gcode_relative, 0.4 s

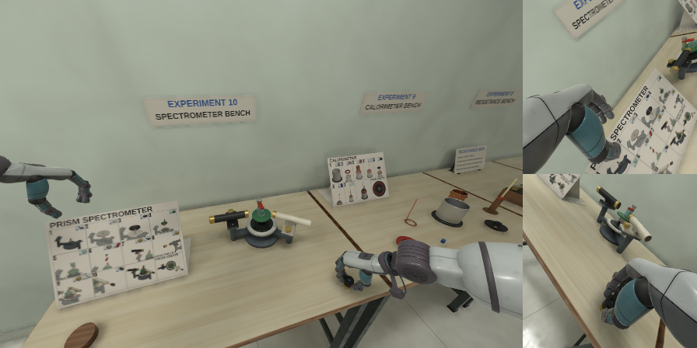R 463 -390 902, -1 0 -100, 86 50 -1, 24, tips 22 37 154, 34 81 155, 9 81 155. L 663 517 1207, 0 0 -100, -94 34 0, 52, tips 21 -22 153, 33 -94 154, 9 -95 154. Base. Head -9 29. Camera 145 -14 1555, 87 -13 -48, -15 -99 0

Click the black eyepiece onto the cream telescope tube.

T1 G91 G1 X0.0 Y0.0 Z0.0 A0.0 B0.0 C0.0 S15.1
T1 M100 (thumb) 0.7 6.7 -2.2
T1 M100 (index) -0.4 -5.1 -0.8
T1 M100 (middle) 0.0 -2.9 -1.1
T2 G91 G1 X0.0 Y0.0 Z0.0 A0.0 B0.0 C0.0 S52.4
